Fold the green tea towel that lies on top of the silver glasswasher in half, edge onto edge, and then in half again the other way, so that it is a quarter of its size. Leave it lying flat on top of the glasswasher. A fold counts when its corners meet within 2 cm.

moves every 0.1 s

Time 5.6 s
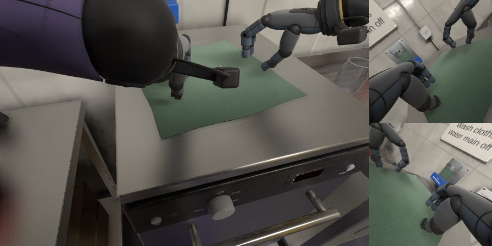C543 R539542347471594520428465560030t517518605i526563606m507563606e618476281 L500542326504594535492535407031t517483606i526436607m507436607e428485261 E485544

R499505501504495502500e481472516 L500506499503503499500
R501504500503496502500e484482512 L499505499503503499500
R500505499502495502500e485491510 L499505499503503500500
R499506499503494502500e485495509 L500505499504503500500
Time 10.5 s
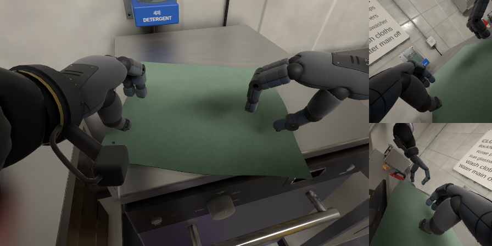C543 R533540301455587521421450537033t517515605i526564606m507564606e637489254 L480539306511587549481550415034t516486606i526436607m507436607e399485247 E485544

R519487467502492506500 L479487470506503498500e472497478
R519492467502492506500t500501500 L479491470506504498500
R515497474502492505500 L483496476505504499500
R509499483502493504500 L489500485505503499500
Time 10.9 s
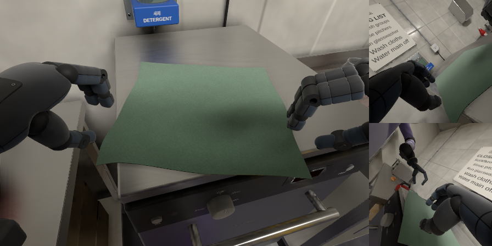C543 R540537290447583518422444527032t517516605i526564606m507564606e641481251 L473536296515583554478556420032t517484606i526436607m507436607e391485239 E485544

R505501490502495503500 L494501492
L498500496
R500500498500499500500
hold
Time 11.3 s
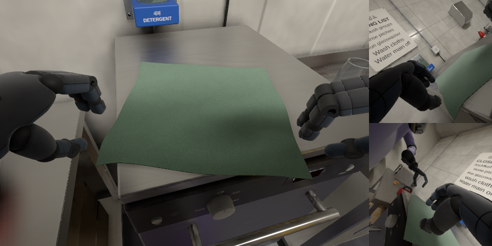C543 R541537288444581517422441522032t517516605i526564606m507564606e641479250 L471536294516581556477558422032t517484606i526436607m507436607e389487237 E485544

L500499499
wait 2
R500499498
L499498498
hold
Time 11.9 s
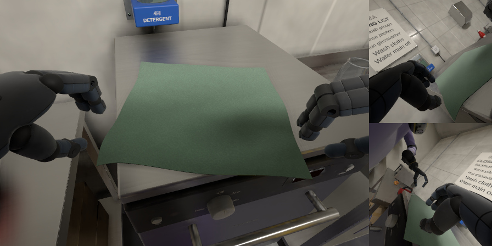C543 R541537288444581517422441522032t517516605i526564606m507564606e641479250 L471536294516581556477558422032t517484606i526436607m507436607e389487237 E485544

hold
R501501498500500501500t500498500i500502500m500502500 L499500497501500499500i500499500m500499500
R507506496501500504500t500494500i500506500m500506500 L498505491505500498500t500506500i500494500m500494500
R513512495503500509500 L496512485509500498500
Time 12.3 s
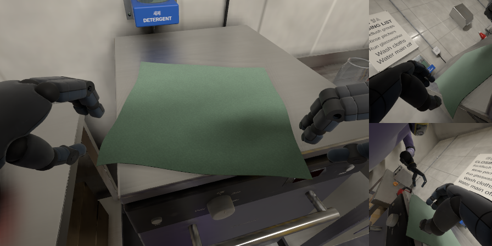C543 R543539287440578517425438522038t517514605i526567606m507567606e642480249 L471538292518578560478562425037t517486606i526433607m507433607e389489235 E485544

R516520495504500513500 L495520483513500497500e499527485
R514526496504500515500 L496526485515500496500e504530487
R505530498504500513500 L499530494513500496500e510530493
R494530501503500510500 L502531505510501497500e515526500
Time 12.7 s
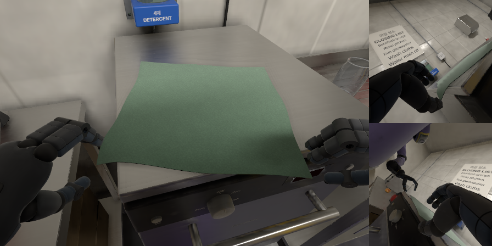C543 R547551287426564521439423517044t517511605i526570606m507570606e640488250 L470549289521564574482577438043t517489606i526430607m507430607e390501230 E485544

R483522504 L505523516e516517506
R477512506 L506513521e515508511
R479504505 L506504519e512502511
R484500503 L504500513e508500508
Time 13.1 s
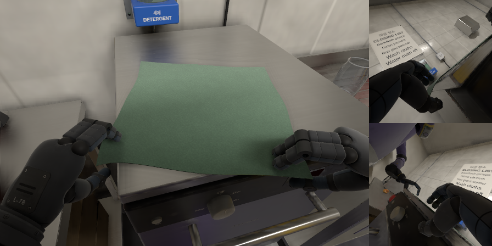C543 R539556289424562522441421517044t517511605i526570606m507570606e634499253 L473555297522562575483579441044t517490606i526430607m507430607e396506233 E485544

L502498506
R497498499
hold
L499499499
Rt500506500i500495500m500495500 L499498499t500494500i500505500m500505500
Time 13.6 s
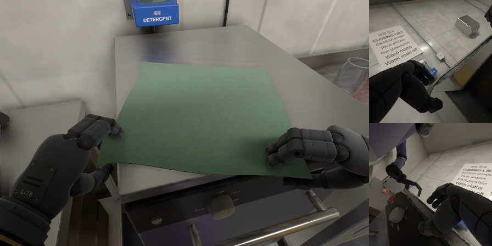C543 R537556290424562522441421517044t517511605i526570606m507570606e633499253 L473554299522562575482578441044t517490606i526430607m507430607e397505234 E485544

R500496498 L499495499
R501492498 L499492498i500505500m500505500
R501491498t500504500i500495500m500495500 L499491497t500495500i500505500m500505500
R501491498t500503500i500495500m500495500 L499491497501500500500t500495500i500505500m500505500
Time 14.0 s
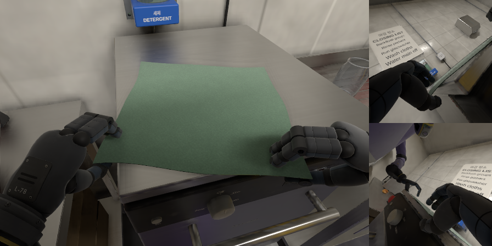C543 R538554289424562522441421517033t517516605i526565606m507565606e634498253 L473552298522562575482578440032t517484606i526436607m507436607e396504234 E485544

R501490498t500503500 L499491498i500505500m500505500
R501491499t500503500i500496500m500496500 L499491498t500495499i500505500m500505500
R501492499t500503500i500496500m500496500 L499492497t500494499i500505500m500505500
R501494499t500504500i500496500m500496500 L500494497i500505500m500505500
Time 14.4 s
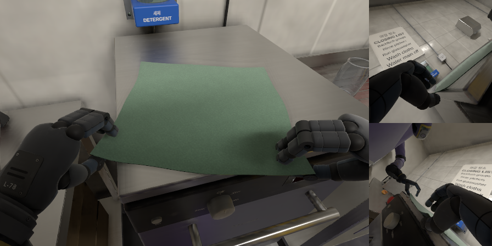C543 R538550289424562522440421517024t517519605i526559606m507559606e635496252 L473549298522562576482579441021t517478606i526442607m507442607e395503234 E485544

R501496498i500496500m500496500 L500496497i500505500m500505500
R501498498t500504500i500496500m500496500 Lt500497500i500505500m500505500
R501499498t499504500i500496500m500496500 L499499497t500497500i500505500m500505500
R501499498i500496500m500496500 Lt500497500i500505500m500505500
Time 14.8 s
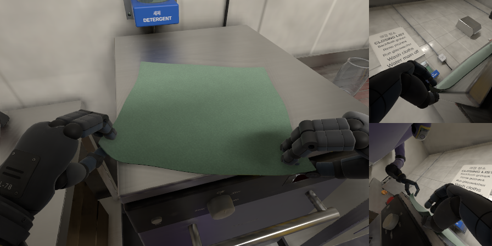C543 R539550289424562522441421517015t517523605i526554606m507554606e636495252 L473548297522562576482579441011t517474605i526448607m507448607e394503233 E485544

R501499498t500504500i500496500m500496500 L499499497t500496500i500505500m500505500
R501499498t500504500i500496500m500496500 L499499497t500496500i500505500m500505500
R501499498t500504500i500496500m500496500 Lt500496500i500505500m500505500
R501499498t500504500i500496500m500496500 L499499497t500496500i500505500m500505500
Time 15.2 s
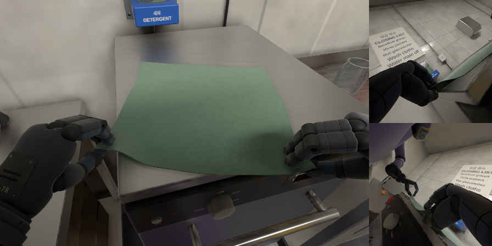C543 R540550289424562522441421517006t517528605i526550606m507550606e636494252 L472548297522562576482579441001t517470605i526454607m507454607e394503233 E485544

Rt500504500i500496500m500496500 Lt500496500i500505500m500505500
R501498499t500504500i500496500m500496500 Lt500495500i500506500m500506500
R501496500499501500500t500504500i500496500m500496500 L500496499499499500500t500498499i500502499m500502499
R500492501497502500500t500505500i500495500m500495500 L500492501497499500500t501484494i500511494m500507496e500493505
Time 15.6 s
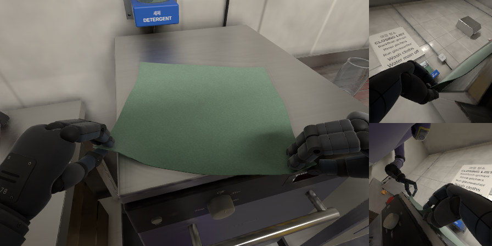C543 R540549289425562522441421518000t517531606i526546607m507546607e637494252 L472548296522562575483578440000t517471607i526456608m507456608e394503233 E485544

R500488503495504500500t500506500i500495500m500495500 L500487504496499501500t503471487i500520488m500513493e498488507
R501484507493505499500t500505499i500498499m500498499 L500483507494498501500t504463480i500525483m500516491e498485508
R501480510491506499500t501517494i500489494m500493496 L500479511492498502500t504465481
R501476514489508499500t503530486i500480488m500487493 L501476515491497502500m500513493
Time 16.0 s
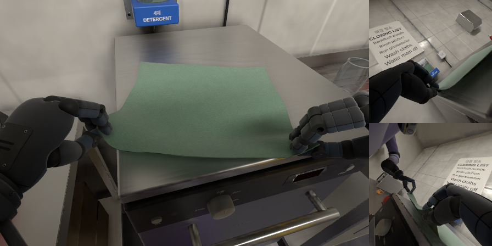C543 R540543292427565520442424530000t517531607i526546608m507546608e638490251 L472542300519569570483572433000t516465605i526460606m507460606e393496236 E485544

R501475516487509498500t504537479i500475483m500484491 L501475517490497502500t505469483i500521485
R502474518487509498500t504536480 L500474519489497502500m500512493e503470516
R502475519487509499500i500476484 L500475520489497502500e505468517
R502477520487509499500m500486492 L500477520489497502500e507469516
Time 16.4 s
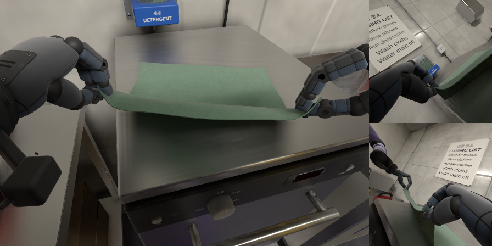C543 R541533300431570517446434552000t518533606i526544607m507544607e640484250 L473532308514580559484560422000t517464605i526459607m507459607e394485243 E485544

R502482517489508498500 L500481518490497502500
R501485514491506499500 L500485515492498502500
R501488513492506499500e500496503 L500488513493498502500
R501489512493505499500e499493506 L499489511494498501500
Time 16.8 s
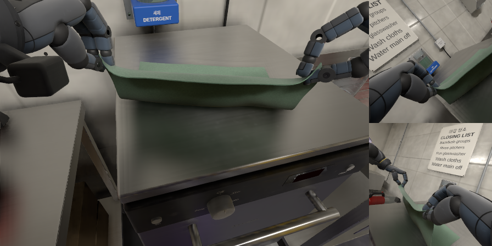C543 R542527307433573513451444566000t519533606i526544607m507544607e640482251 L473525315509587548485549414000t517464605i526459607m507459607e398475248 E485544

R501491509494504499500 L499491509495499501500
R501493508495504499500 L500493508496499501500
R501494508495504499500 L499494508496499501500
R501493508495504499500 L499494508496499501500
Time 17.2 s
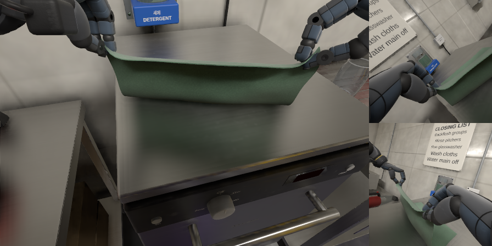C543 R542524312434575510454450574000t519533606i526544607m507544607e640478254 L474522319507591542486542410000t516464605i526459607m507459607e400470250 E485544

R501494507495504499500 L499494507496499501500
R501495507495504499500 L499495507496498501500
R501496507495503499500 L500495507496498501500
R500496506495503499500 L500495507496499501500
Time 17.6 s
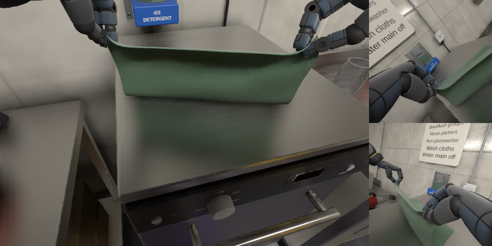C543 R542522315435576508458456579000t519533606i526544607m507544607e639473257 L474521322505593536488536408000t516464605i526459607m507459607e403466252 E485544

R501496506495504499500 L499495506496499501500
R501496508494504499500 L499496507496499501500
R501496509493504499500 L499496509495499501500
R502496508495504498500 L499496508495499501500e510489505
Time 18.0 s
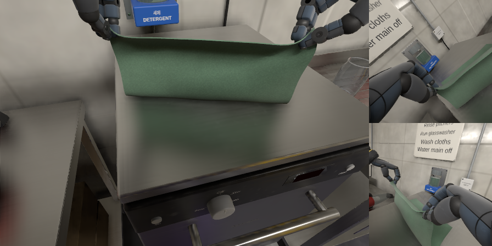C543 R542521319436577504462464585000t519533606i526544607m507544607e637467261 L474519326503595529489530405000t516464605i526459607m507459607e406463254 E485544

Le505492502
R501498499499501500500
L498500498500499500500
hold
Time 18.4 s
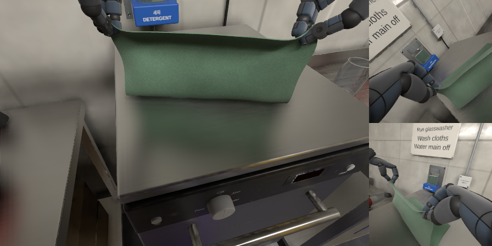C543 R543520320437577504464466587000t519533606i526544607m507544607e636464262 L475519327503596527489527404000t516464605i526459607m507459607e408461255 E485544

hold
hold
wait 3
R499501508498502500500 L498501505
R500504518495504501500 L498503513
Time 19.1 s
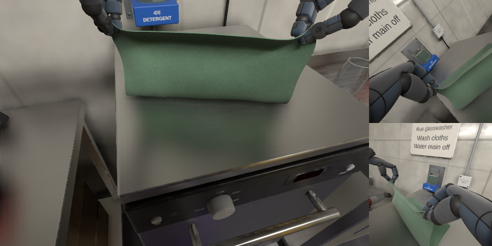C543 R543521322437577503465467588000t519533606i526544607m507544607e635464263 L475519328503596527490527404000t516464605i526459607m507459607e408461255 E485544

R501508527493506503500e486500519 L498507520
R501512532492508504500 L498511524
R501517533490509504500 L499516526
R502521533489509504500 L499520527
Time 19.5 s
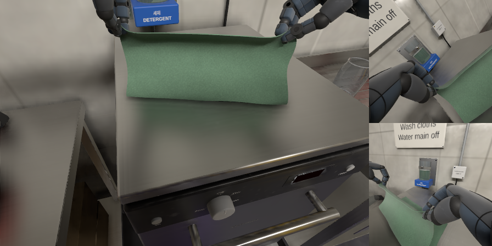C543 R544526335433574501476477594000t519533606i526544607m507544607e629466271 L475524339503596527490527404000t516464605i526459607m507459607e414465258 E485544

R502524531489509504500 L499524526e524516510
R502526529489510504500 L499526525e525520509
R502528525488511504500 L500527522e526524508
R502528520488511505500 L500529518e526525506
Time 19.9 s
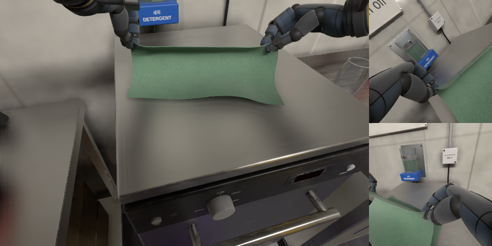C543 R545537348429570498490493599000t519533606i526544607m507544607e622473278 L476534350503596527490527404000t516464605i526459607m507459607e424473262 E485544

R501524514490509504500 L499525512e522520504
R501520508492507503500 L499520507
R500512504495505502500 L498513503
R500507501497504501500 L498508500
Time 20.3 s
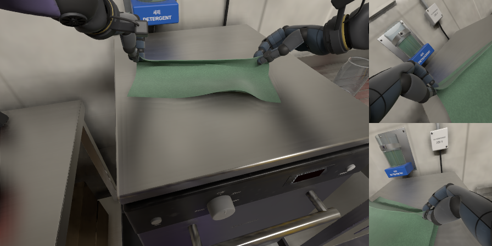C543 R545546353425566497501505600000t519533606i526544607m507544607e617478281 L476543355503596527490527404000t516464605i526459607m507459607e431480262 E485544

R500503499
L499500498
hold
hold
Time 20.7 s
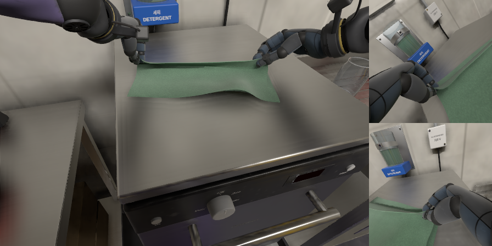C543 R545547353424566498503506600000t519533606i526544607m507544607e617479281 L476544355503596528490528404000t516464605i526459607m507459607e432481262 E485544

R499491494501499499500 L498491494
R499482489503498499500 L498483490
R499475483505497499500 L497476486
R498473477506496498500 L497474482
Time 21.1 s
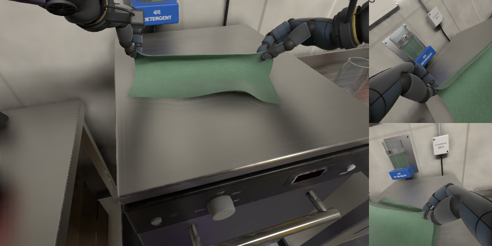C543 R545540348425567499499501600000t519533606i526544607m507544607e620474279 L475537351503596528490528404000t516464605i526459607m507459607e426477262 E485544

R498472471506495497500e511471493 L496474477
R498473466507494497500 L495475474
R497476465507495498500e511475488 L494478472e478481492
R498481465506495498500 L495483472e480485492
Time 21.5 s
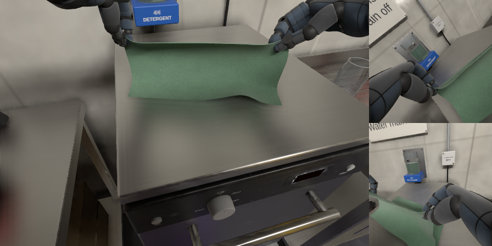C543 R543530335428569500492491599000t519533606i526544607m507544607e626463275 L474528341503596528490528405000t516464605i526459607m507459607e416469259 E485544

R498486470506496498500 L495488474e484488493
R499491477504497498500 L496492479e487492494
R500495493 L497496495e497498498
R502502509498500500500 L498502510
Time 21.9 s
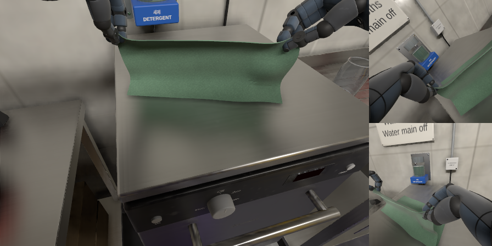C543 R543526329429570501489487598000t518533606i526544607m507544607e629459271 L474525336503596528490528404000t516464605i526459607m507459607e411465257 E485544

R502507521496502501500 L499506521
R503510526495504501500 L500509526
R504515527494504502500 L500514526
R504519526494505502500 L500518524
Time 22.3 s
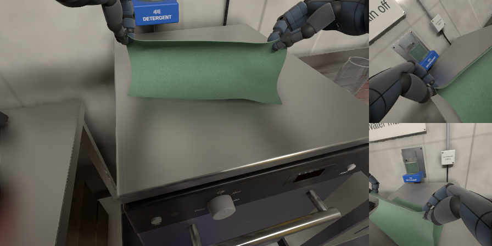C543 R544532340427568499494494600000t519533606i526544607m507544607e625463275 L475530347503596527490527404000t516464605i526459607m507459607e419469260 E485544

R504524522493505502500 L500521521
R502525519493505501500 L499523518e526517507
R502524514494505501500 L499523512
R501520509495504501500 L498520508
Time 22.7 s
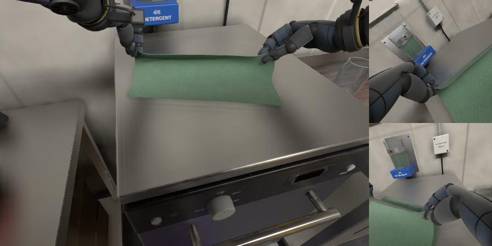C543 R545543347425566498501504600000t519533606i526544607m507544607e620472279 L476540354503596527490527404000t516464605i526459607m507459607e428477262 E485544

R501516504496503501500 L498515503
R501510501 L498510501
R501505500499501500500
hold
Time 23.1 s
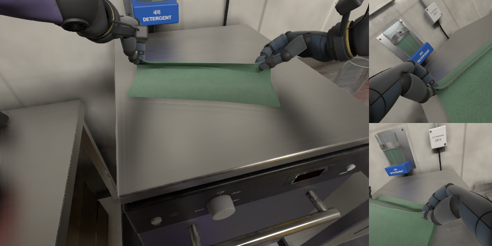C543 R545547349424565498503507600000t519533606i526544607m507544607e619477280 L476544355503596527490528404000t516464605i526459607m507459607e431481262 E485544

hold
hold
R500498500t502531483i500480487m500489494 L498499501502500500500t504474486i500518487m500510494
R501497502t500514494i500495495m500500498 L498499503504500500500t502490495i500503495m500496499
R501497504t498492499i500512499m500512499 L498499505506500500500t501510500i500486499m500484500
